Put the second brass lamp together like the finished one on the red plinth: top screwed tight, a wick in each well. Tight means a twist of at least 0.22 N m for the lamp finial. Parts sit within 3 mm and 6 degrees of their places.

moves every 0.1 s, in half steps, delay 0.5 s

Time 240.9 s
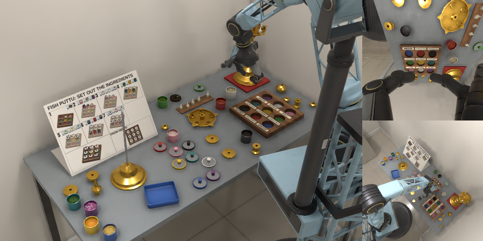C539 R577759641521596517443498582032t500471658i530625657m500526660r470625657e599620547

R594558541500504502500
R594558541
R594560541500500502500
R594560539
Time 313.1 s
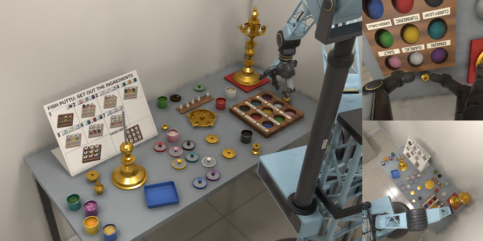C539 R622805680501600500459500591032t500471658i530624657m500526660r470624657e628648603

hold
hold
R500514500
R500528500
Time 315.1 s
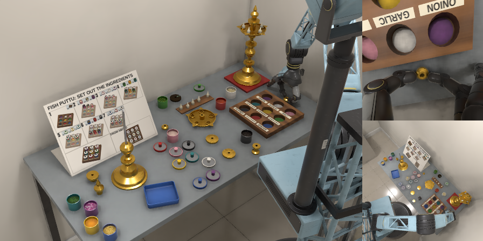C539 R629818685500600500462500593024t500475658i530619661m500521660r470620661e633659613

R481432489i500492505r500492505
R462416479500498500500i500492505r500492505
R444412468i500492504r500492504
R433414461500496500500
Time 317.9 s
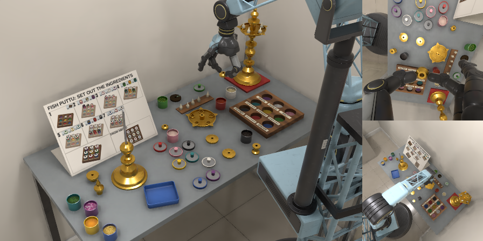C539 R535744622500600500424500566023t500475659i530595676m500521660r470594677e609620552

R410484432500480502500
R408484431498480500500
R408482431498480500500
R408482431500480502500
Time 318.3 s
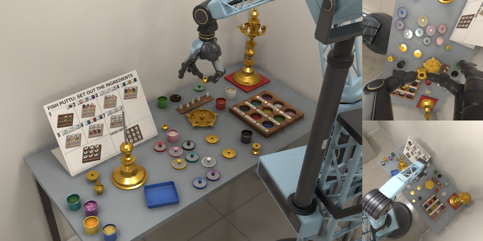C539 R518742610501600500416500554023t500475659i530595676m500521660r470594677e603621552

R410482434500480502500
R408480433500480502500
R408480433500480500500
R410478432500482500500
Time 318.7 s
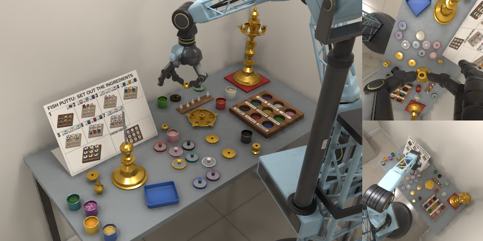C539 R497738594501600500408501540023t500475659i530595676m500521660r470594677e595623552

R410478432500482502500
R410476434500482502500
R410476436500484502500
R415476438500484500500
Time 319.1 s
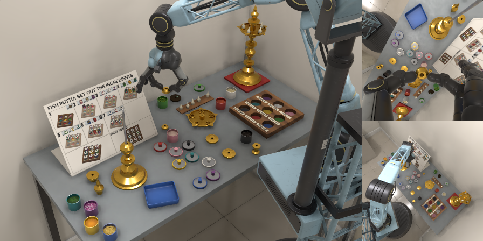C539 R478734581501600500404501527023t500475659i530595676m500521660r470594677e585627553

R424478446500486500500e443534501
R443482458500490502500
R461488475500494502500
R482494484
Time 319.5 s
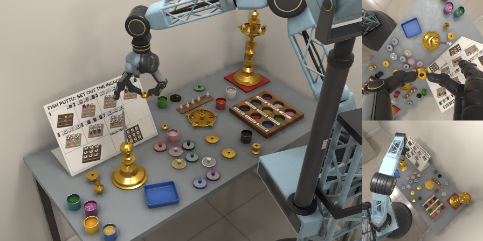C539 R459729567500600500401500515023t500475659i530595676m500521660r470594677e572633553

hold
hold
hold
R500498500
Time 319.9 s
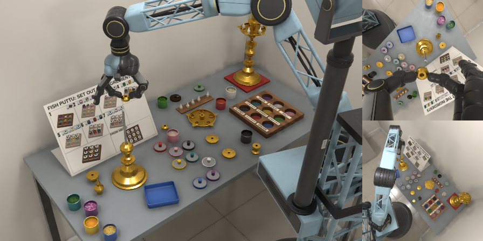C539 R449726560500600500400500509023t500475659i530595676m500521660r470594677e562639553

Rt500514492m500482491
R498506498
R499518490501500496500
R498526488
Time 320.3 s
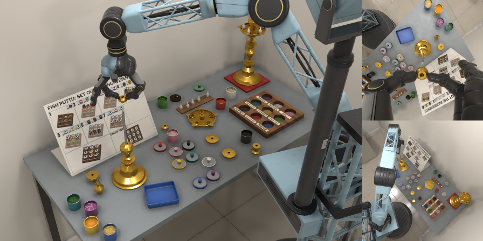C539 R448726559500600500400500508023t500475659i530595676m500521660r470594677e562639553

R497524490
R501520496
R502518500498500500500
R502522500
R502528500
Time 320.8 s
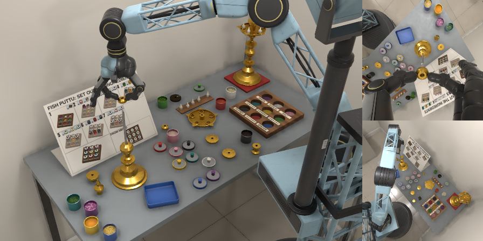C539 R448729557502600500400502509023t500475659i530595676m500521661r470594677e560641553

R500532498506498499500
R500528498516498498500
R501526496524500499500
R501526496528500500500
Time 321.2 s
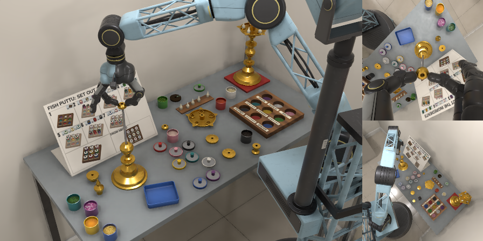C539 R447733557502600499400502508023t500475658i530595676m500522661r470594677e559642553

R500528498531500498500
R501528496531500496500
R500528498533498498500t500512493m500480490
R500528498533498498500
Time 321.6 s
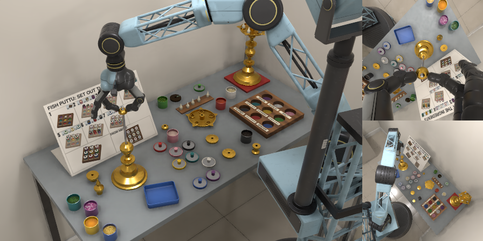C539 R448739557503600506400503508023t500475658i530595676m500522661r470594677e557642550

R503528496533498498500
R500528498531500498500
R502532498529500498500
R502544498527498497500
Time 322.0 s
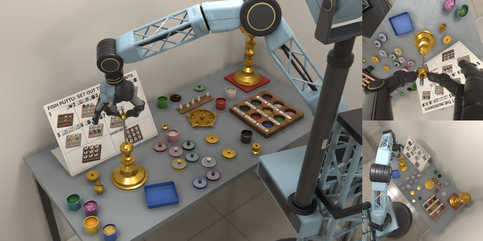C539 R447744557505596526400503509023t500475658i530595676m500522661r470594677e553642542

R502562500518498498500
R502576500510500499500
R502576502
R502564500
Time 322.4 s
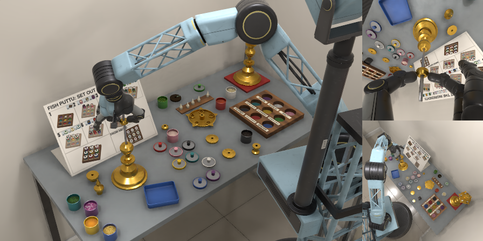C539 R447750557506589546400502509023t500475658i530595676m500522661r470594677e548644533

R502544500e485518508
R502530500
R502522502t500506497m500489495
R502512500t500499500m500499500
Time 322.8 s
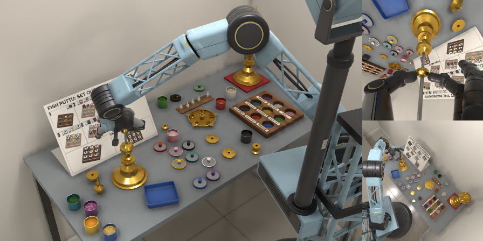C539 R447765556507583556400503508023t500475658i530595676m500522661r470594677e542650530

R502504500m500501500
R502502500t500499500
Rt500498500m500502500
Rm500502500
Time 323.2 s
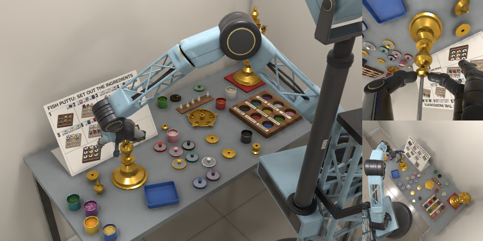C539 R447772556507583556400502508023t500475658i530595676m500522661r470594677e539653531

Rt500495500i500502499m500506500r500502499
Rt500495500i500515492m500508499r500516492
Ri500517491m500505499r500523487
Ri500516490m500502499r500522486
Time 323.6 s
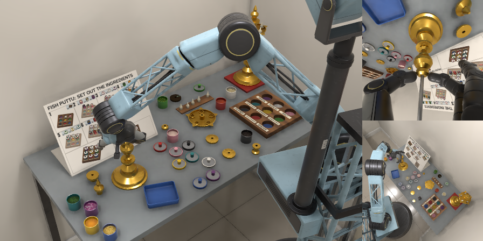C539 R447773556507583556400502508025t500475658i530595676m500522661r470594677e539653531

R501498494t500499500i500515489m500499500r500514489
R499494474i500513490m500499500r500506495
R503492450496496499500t500498500i500509494m500501500r500505496
R517490436488490500500t500495500i500505496m500505500
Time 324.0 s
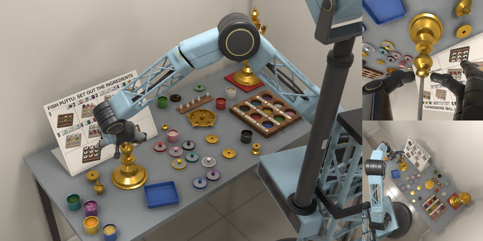C539 R447773557507583556400502508037t500470658i530606670m500529660r470608670e539653531

R540492441480480501500t500493503m500508503r500505496
R573498465472464500500i500501499r500503497
R598508491468452498500t500496502
R613514519472448496500t500498501r500502498
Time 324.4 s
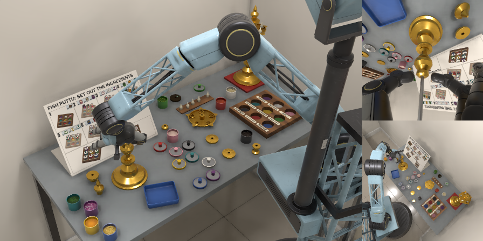C539 R448772550506584554400503506038t500468658i530623658m500529660r470621661e539653529

R613518533478446495500
R609520543482446496500r500504496
R607522548485450494500
R598520549489454494500
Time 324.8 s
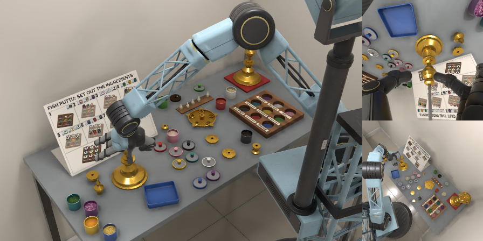C539 R463773543494592538402502479051t500462660i530624657m500536663r470622660e553641534

R590520548491456495500
R587520548493458495500e560480532
R586522550493460495500e552482519
R584522549495460495500e545486512
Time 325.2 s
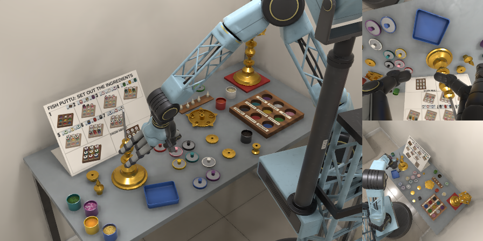C539 R484778551485596525417502445052t500462661i530624657m500537663r470622659e572630543

R581524547495460495500e538490515
R580526549495462493500e534494521
R579528547497462494500e529500528
R577532546497462494500e524504533
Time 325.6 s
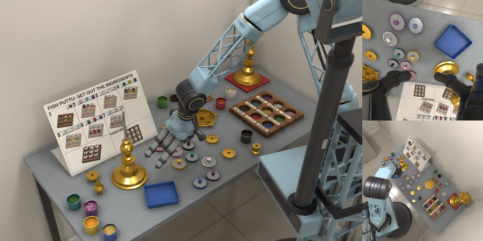C539 R500781559483597517434501424052t500462661i530624657m500537663r470622659e585625549

R579536547497460492500e517508537
R581542547497458490500e514514548
R582550549498458488500e514522562
R584556549498460488500e509528572
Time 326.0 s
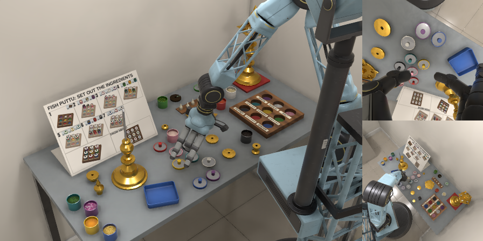C539 R516787569483598509458501409052t500462661i530624657m500537663r470622659e593624553

R579562547498462486500e497534570
R567564541500466486500
R552560533502474486500
R537546523501482490500
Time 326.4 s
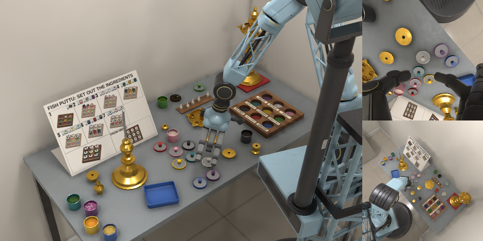C539 R535797579489599502490501401052t500462661i530624657m500537663r470622659e596627563

R521528513501490492500
R509512505503496496500
hold
hold
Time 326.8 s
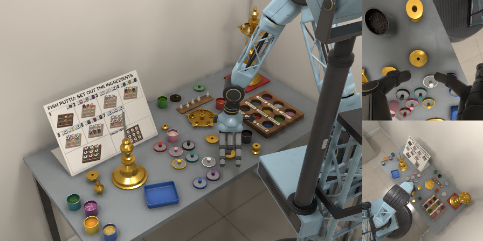C539 R548810587498600499512500401052t500462661i530624657m500537663r470622659e594634576

hold
R496512499
R494524497
R496528499
